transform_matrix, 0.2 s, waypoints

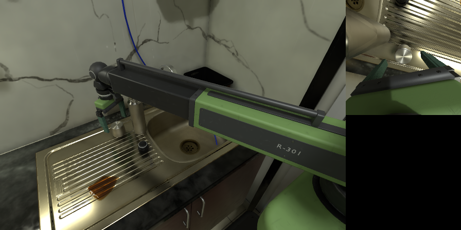R 789 332 926, -1 0 -100, -50 87 0, 110. Camera 104 435 1479, 66 -41 -63, -54 -84 -3
matrix: -0.866 -0.499 -0.006 0.789 -0.499 0.866 -0.002 0.332 0.006 0.001 -1.000 0.926; gripper: 0.110

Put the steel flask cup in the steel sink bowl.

matrix: -0.866 -0.499 -0.006 0.789 -0.499 0.866 -0.002 0.333 0.006 0.001 -1.000 0.921
